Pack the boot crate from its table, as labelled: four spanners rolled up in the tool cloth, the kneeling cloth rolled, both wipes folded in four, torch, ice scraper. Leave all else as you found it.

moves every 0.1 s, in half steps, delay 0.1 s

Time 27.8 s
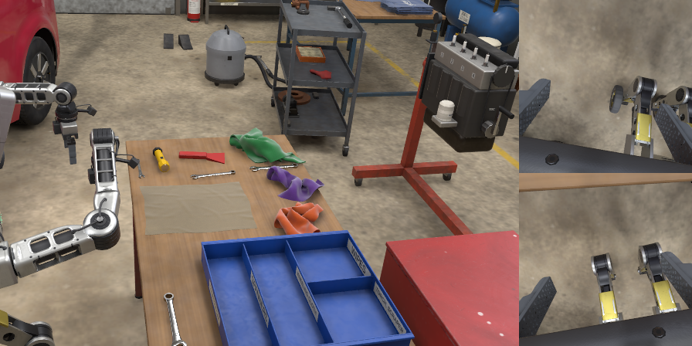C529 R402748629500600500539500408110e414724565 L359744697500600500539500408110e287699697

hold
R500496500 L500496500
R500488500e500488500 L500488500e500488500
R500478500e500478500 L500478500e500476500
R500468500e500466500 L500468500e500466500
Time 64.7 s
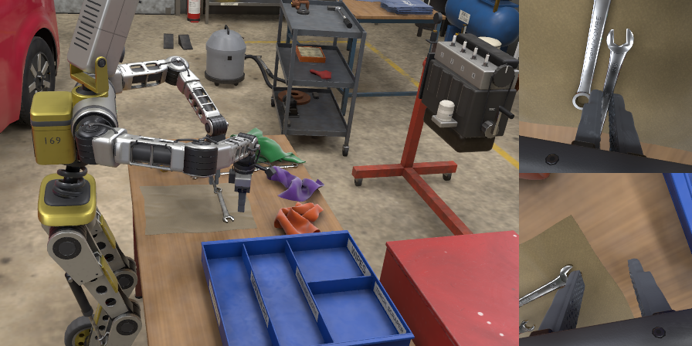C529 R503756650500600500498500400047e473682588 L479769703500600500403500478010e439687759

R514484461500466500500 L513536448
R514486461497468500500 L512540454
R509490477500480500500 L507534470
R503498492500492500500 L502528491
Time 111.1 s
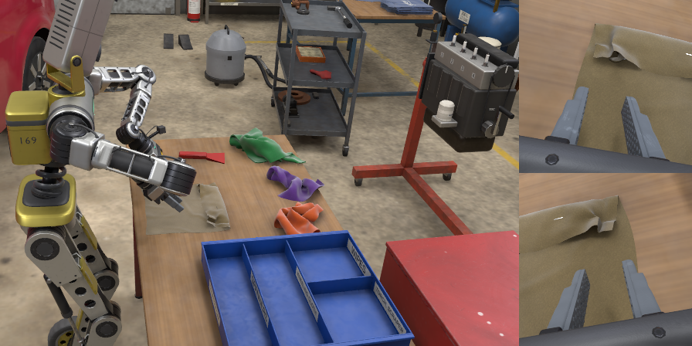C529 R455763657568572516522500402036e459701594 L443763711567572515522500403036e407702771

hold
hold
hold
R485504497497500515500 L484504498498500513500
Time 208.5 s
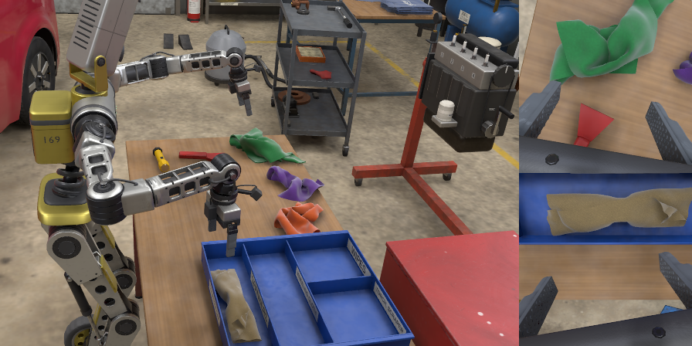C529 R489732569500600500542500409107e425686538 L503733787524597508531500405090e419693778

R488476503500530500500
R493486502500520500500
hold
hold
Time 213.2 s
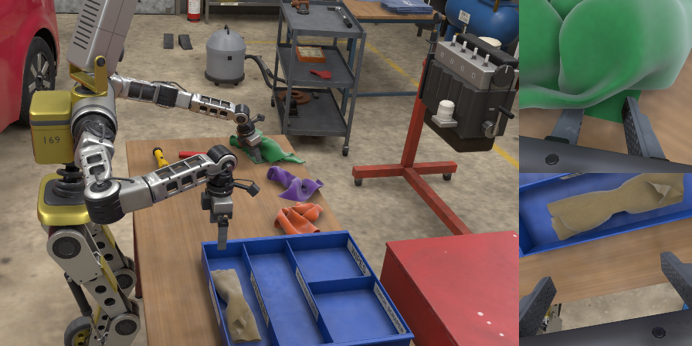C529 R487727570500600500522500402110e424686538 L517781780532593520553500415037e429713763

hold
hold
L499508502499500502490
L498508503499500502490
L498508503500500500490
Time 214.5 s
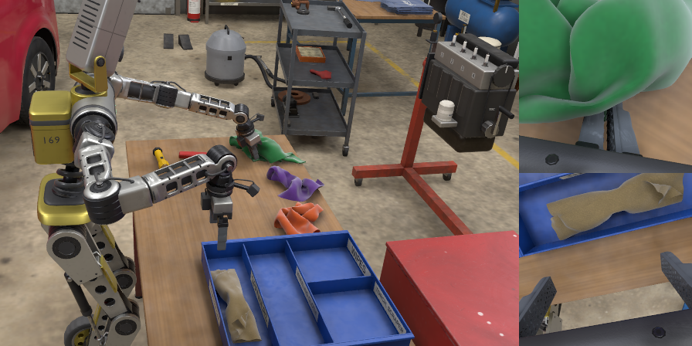C529 R487727570500600500522500402110e424686538 L516781781532593519553499415006e429713763

L494508505
L495510506
hold
hold
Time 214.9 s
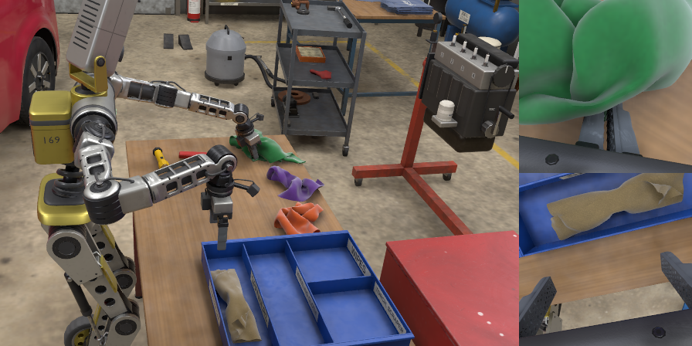C529 R487727570500600500522500402110e424686538 L516781782532593520553499415006e428713764

L496508502
hold
hold
hold
L490480503
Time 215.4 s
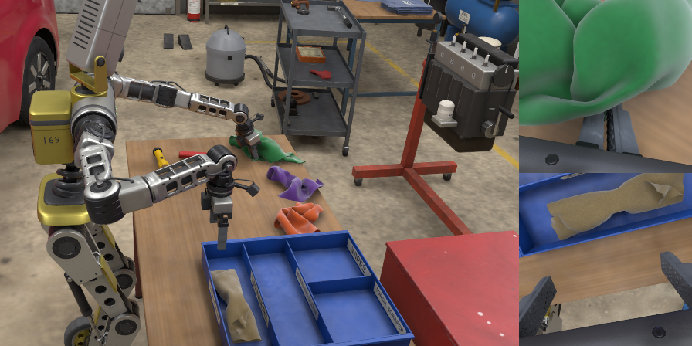C529 R487727570500600500522500402110e424686538 L516781782532593520553500415006e428713764

L484454501500502503500
L484434501
L486434499501504498500
L486434502
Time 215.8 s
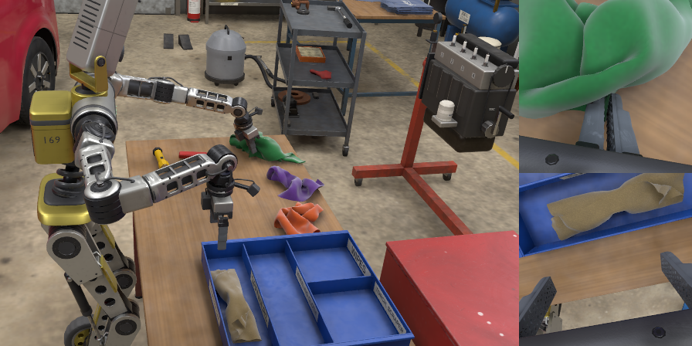C529 R487727570500600500522500402110e424686538 L513773782531593520552500415005e425710769

L486438502500504500500
L486436502500504500500
L487436501501504498500
L488438499501504498500e483470520
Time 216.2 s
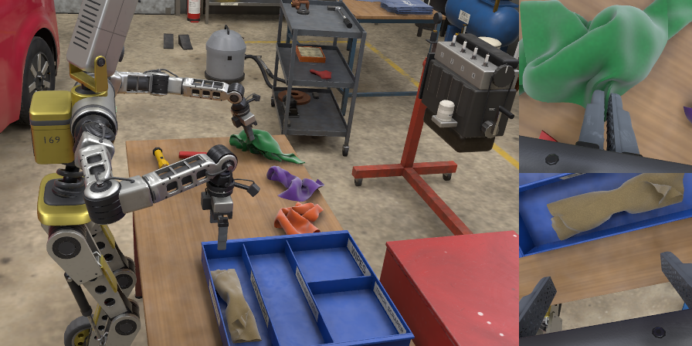C529 R487727570500600500522500402110e424686538 L510759783533592519550500413005e420706775

L491438498502504497500
L493436500502504497500
L493436500501506496500
L493434500501506496500
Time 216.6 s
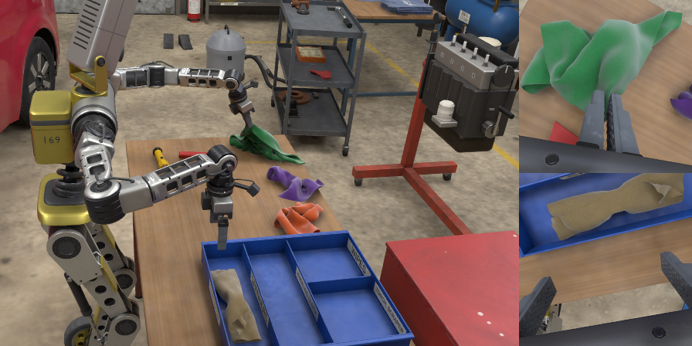C529 R487727570500600500522500402110e424686538 L508745783536591520547501412005e417700779

L491434498502506497500
L491432498502506497500
L494436495502506497500
L493438492501506496500
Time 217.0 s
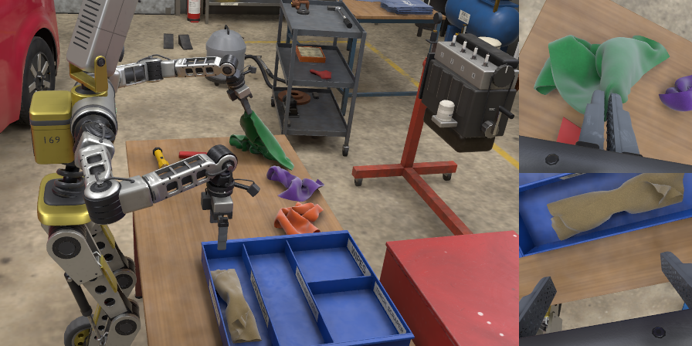C529 R487727570500600500522500402110e424686538 L506731782539590519544500410005e414696781

L493438490501506496500
L494438488502504497500
L495438486502506497500
L495438484501506496500e498470503
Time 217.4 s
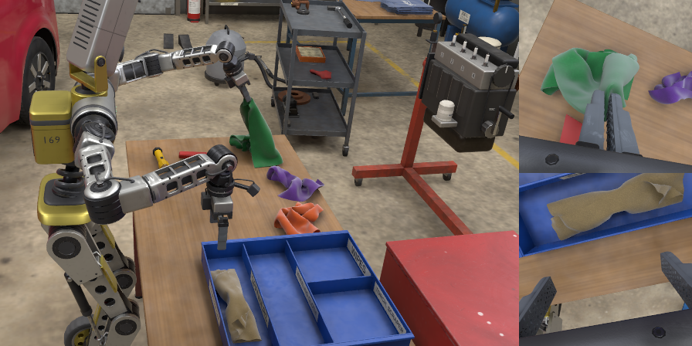C529 R487727570500600500522500402110e424686538 L505718781543588519540500408005e414691782

L493438485501506496500e499472502
L493438482502506497500
L494436481501506496500
L493436482502506494500
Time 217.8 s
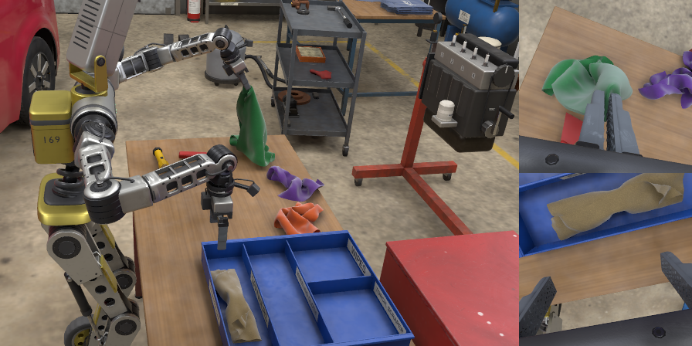C529 R487727570500600500522500402110e424686538 L503704777546587518536500407005e414686782

L492436484502506494500
L493440475502506497500
L493446465502506497500
L494448461501508496500
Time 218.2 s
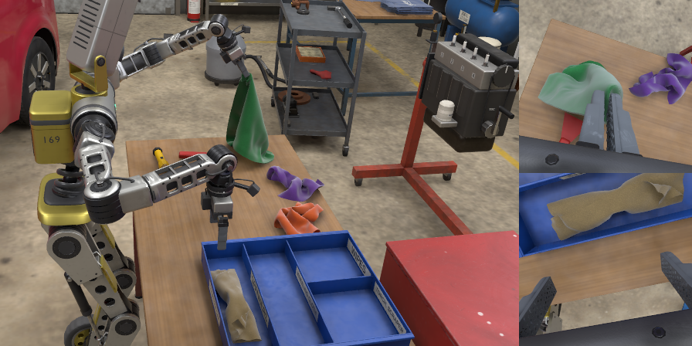C529 R487727570500600500522500402110e424686538 L502691773550585517532500405005e415682781

L494448461500508497500
L492450460500508497500
L492448460502506497500
L491448461502506497500e508470489
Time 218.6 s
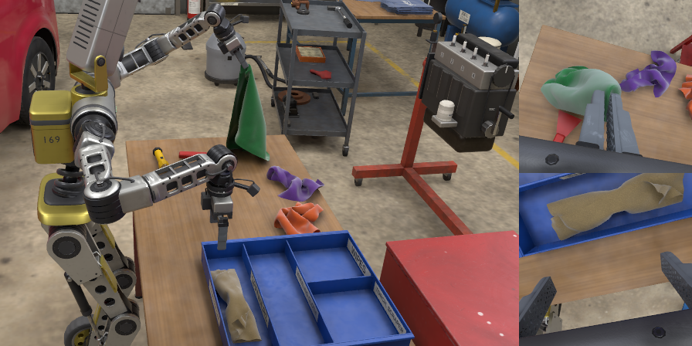C529 R487727570500600500522500402110e424686538 L500680765553584514526500404005e418677779

L492452464500506497500
L494470478
L498488493500502500500
hold
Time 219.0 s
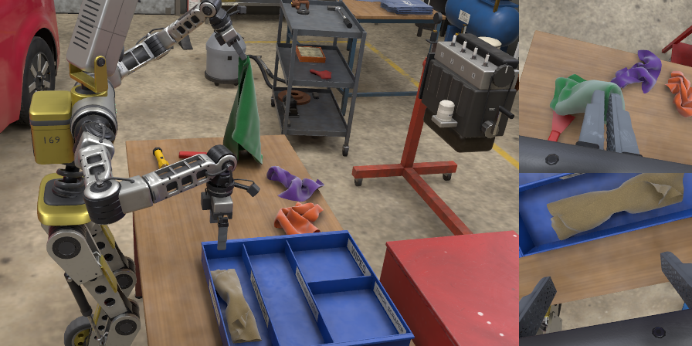C529 R487727570500600500522500402110e424686538 L498671758555582513523500403005e419672777

hold
hold
hold
hold
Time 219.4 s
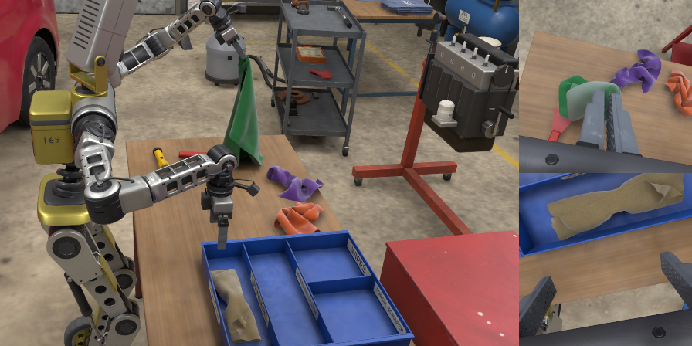C529 R487727570500600500522500402110e424686538 L498670758555582513522500403005e419672777

hold
hold
hold
hold
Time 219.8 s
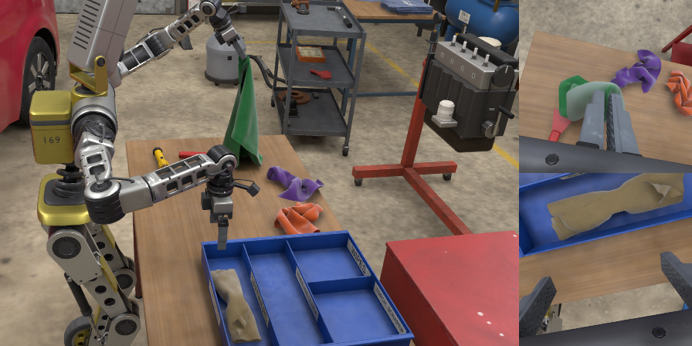C529 R487727570500600500522500402110e424686538 L498671758555582513522500403005e419672777

hold
hold
hold
hold
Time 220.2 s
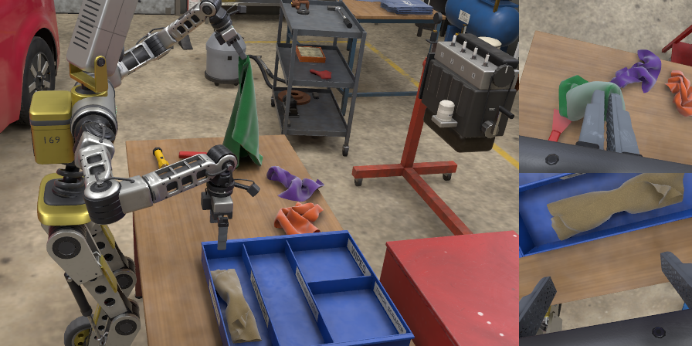C529 R487727570500600500522500402110e424686538 L498671758555583513522500403005e419672777

hold
hold
hold
hold
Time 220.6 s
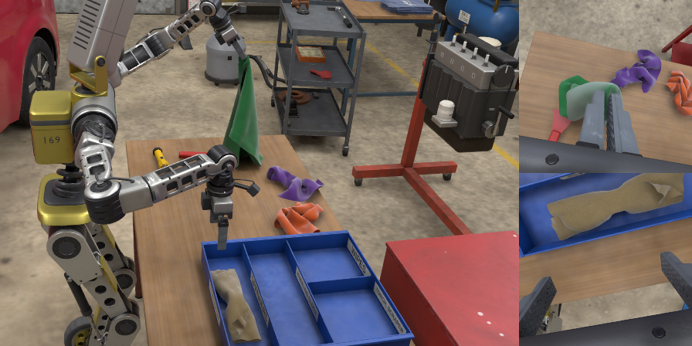C529 R487727570500600500522500402110e424686538 L498671758555583513522500403005e419672777

hold
hold
hold
hold
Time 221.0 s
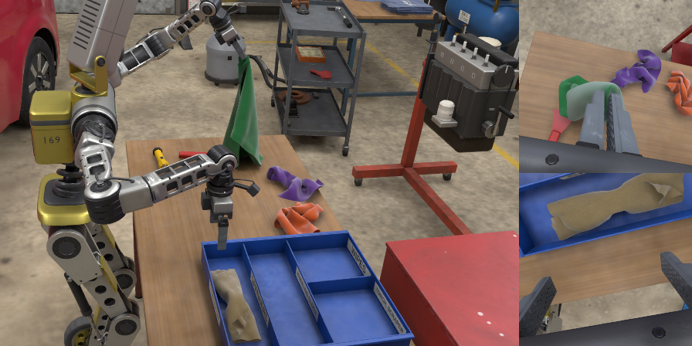C529 R487727570500600500522500402110e424686538 L498671758555582513522500403005e419672777

hold
hold
hold
hold
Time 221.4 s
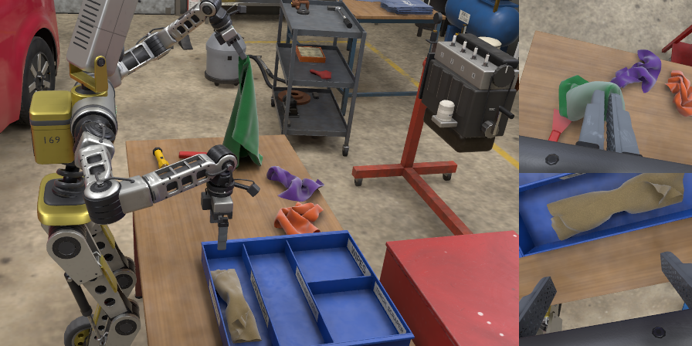C529 R487727570500600500522500402110e424686538 L498671758555582513522500403005e419672777

hold
hold
hold
hold
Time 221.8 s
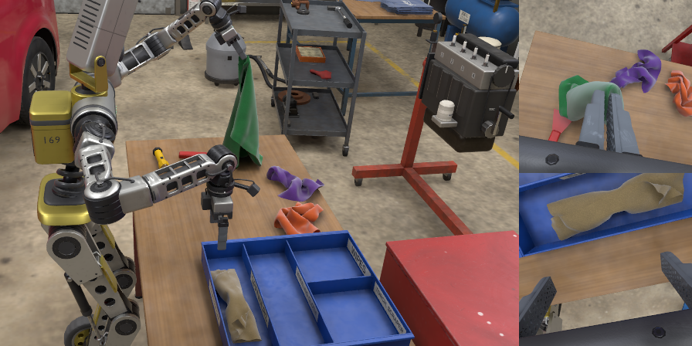C529 R487727570500600500522500402110e424686538 L498671758555582513522500403005e419672777

hold
hold
L500498497501500498500
L495482486501500496500
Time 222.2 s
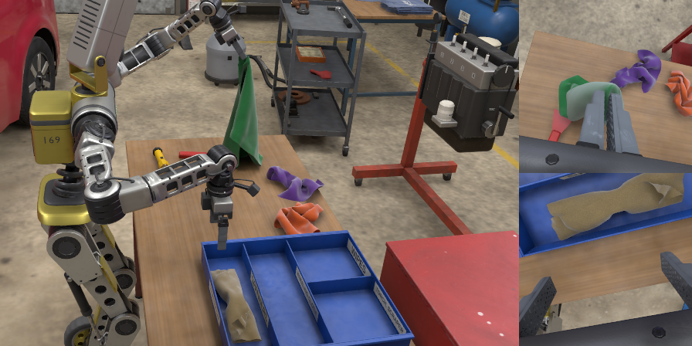C529 R487727570500600500522500402110e424686538 L498671758555582513522500403005e419672777

L489466477502500491500
L487456471503500490500
L488458469502502491500
L488464466502502491500e496474495
